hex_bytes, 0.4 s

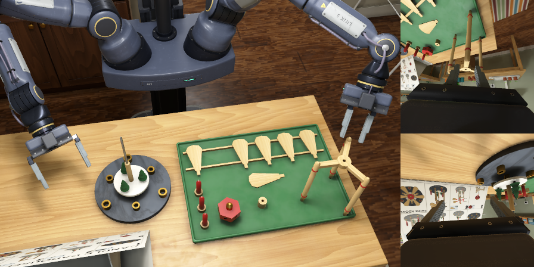R -351 967 582, 46 57 -68, 83 0 56, 110. L 391 853 629, -23 77 -60, 93 0 -36, 36. Base. Camera 1082, 0 80 60, 100 -1 0

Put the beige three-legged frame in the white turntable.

8008008008008008000007F47FE84C800800800A52800800800
